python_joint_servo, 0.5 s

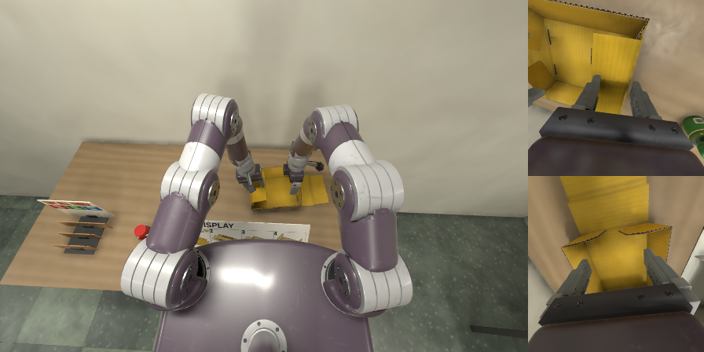R joints -11 52 33 74 6 21 -91, 469 -103 95, -1 4 -100, -99 -10 0, 94. L joints -13 75 -13 106 55 14 -34, 451 52 85, 1 -20 -98, -10 97 -20, 54. Torso joints 858. Base. Camera 10 2 918, 50 1 -86, 3 -100 0
right.servo_j([-0.186, 0.907, 0.573, 1.294, 0.105, 0.366, -1.586])
right.gripper.move(0.094)
left.servo_j([-0.234, 1.317, -0.223, 1.848, 0.953, 0.238, -0.599])
left.gripper.move(0.054)
torso.move(0.858)
base.move(0.000, 0.000, 0.000)

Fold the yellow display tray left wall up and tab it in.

right.servo_j([-0.124, 0.921, 0.577, 1.293, 0.003, 0.355, -1.554])
left.servo_j([-0.235, 1.321, -0.220, 1.847, 0.935, 0.232, -0.579])
left.gripper.move(0.053)
